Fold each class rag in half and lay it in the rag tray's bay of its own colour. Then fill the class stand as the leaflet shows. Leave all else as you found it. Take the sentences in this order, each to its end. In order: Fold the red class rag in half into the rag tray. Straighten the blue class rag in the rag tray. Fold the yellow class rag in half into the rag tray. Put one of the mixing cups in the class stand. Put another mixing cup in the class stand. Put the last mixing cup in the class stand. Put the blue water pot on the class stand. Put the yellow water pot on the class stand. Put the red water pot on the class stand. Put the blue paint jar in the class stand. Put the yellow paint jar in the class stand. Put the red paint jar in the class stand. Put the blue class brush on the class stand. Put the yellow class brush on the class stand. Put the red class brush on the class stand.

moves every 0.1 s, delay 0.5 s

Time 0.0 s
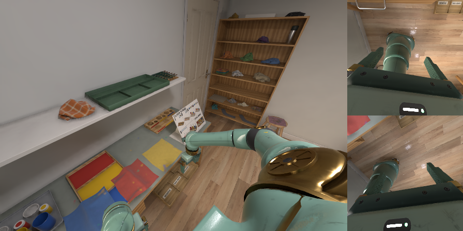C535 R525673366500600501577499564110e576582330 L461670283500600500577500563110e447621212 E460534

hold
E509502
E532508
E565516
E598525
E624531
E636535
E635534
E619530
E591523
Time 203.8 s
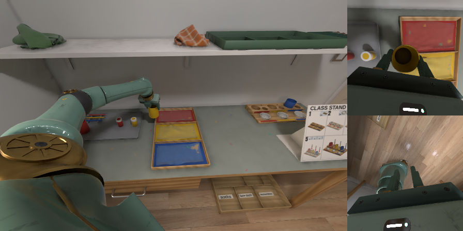C540 R602626241504600504575499434030e614578168 L468623416508591541598500480062e421561336 E541539

B530477500
B531476500
B531475500
B531475500
B532476500
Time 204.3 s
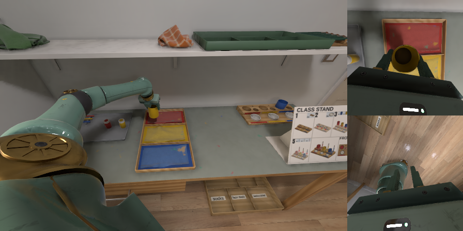C540 R602626241504600504575499434030e613578168 L468623416508591541598500480062e421561336 E541539

B532475500
B532475500
B533475500
B533474500
B532474500
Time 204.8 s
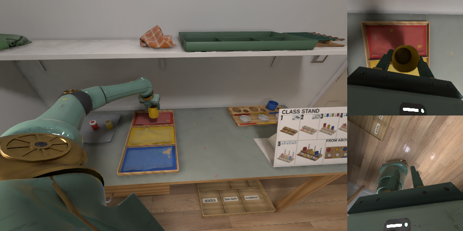C540 R602626241504600504575499434030e613578168 L468623416508591542598500480062e421561336 E541539

B533475500
B533475500
B533474500
B533474500
B533474500
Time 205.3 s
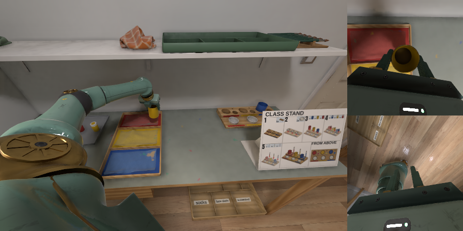C540 R602626241504600504575499434030e615578169 L468623416508591541598500480062e423561336 E541539

B533474500
B533475500
B533475500
B533474500
B532474500
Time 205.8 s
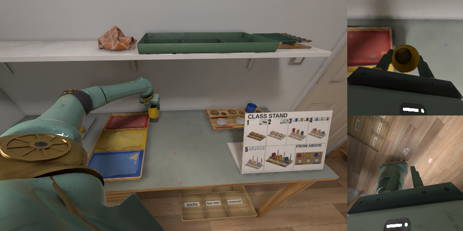C540 R602626241504600504575499434030e613578168 L468623416508591542598500480062e421561336 E541539

B532475500
B532476500
B532476500
B531475500
B531475500
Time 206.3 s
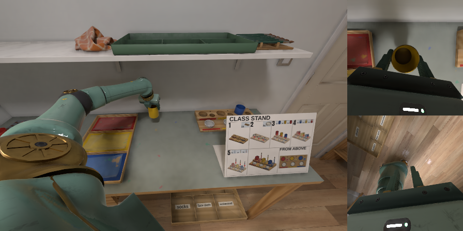C540 R602626241504600504575499434030e614578168 L468623416508591541598500480062e421561336 E541539

B531476500
B530477500
B529477500
B529477500
B529478500
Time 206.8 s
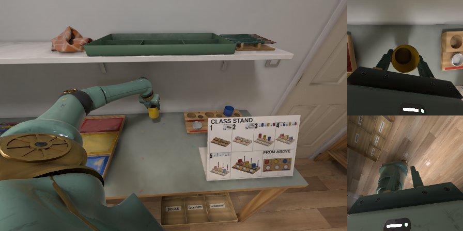C540 R602626241504600504575499434030e613578168 L468623416508591541598500480062e421561336 E541539

B528478500
B528478500
B527479501
B526480500
B526480500
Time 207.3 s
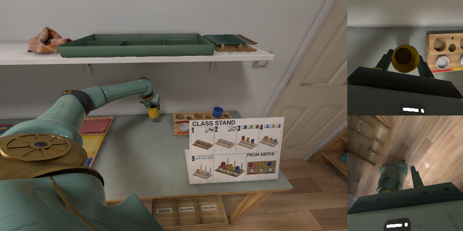C540 R602626241504600504575499434030e614578168 L468623416508591542598500480062e421561336 E541539

B526480500
B525481500
B523482500
B522482500
B522482500
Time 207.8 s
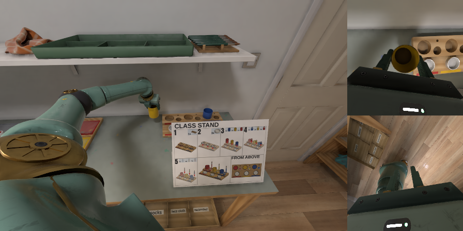C540 R602626241504600504575499434030e613578168 L468622416508591542598500480062e421561336 E541539

B522483500
B521484500
B520485500
B519486500
B518486500
